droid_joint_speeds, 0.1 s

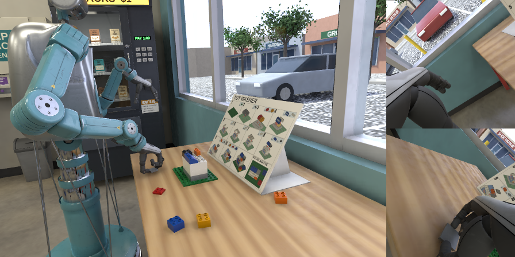R joints -30 45 -12 122 12 -37 24, 276 -285 2, 0 0 -100, 96 28 0, 16, tips 17 25 107, 17 67 108, 6 44 69. L joints 18 -7 -27 137 -19 -115 14, 396 104 242, 0 0 -100, -100 0 0, 96, tips 15 12 123, 21 -106 124, 4 -106 125. Torso joints 318. Base. Camera 24 -1159 385, 44 87 -24, 88 -47 -7

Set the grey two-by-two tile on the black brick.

[-0.18, 0.14, 0.28, 0.48, 0.08, -0.36, 0.16, 0.99, 0.000, 0.000, 0.000, 0.000, 0.000, 0.000, 0.000, 0.000, 0.000, 0.00, 0.00, 0.00, 0.00, 0.00, 0.00, 0.00, 0.00, 0.000, 0.000, 0.000, 0.000, 0.000, 0.000, 0.000, 0.000, 0.000, 0.000, 0.000, 0.000, 0.00]
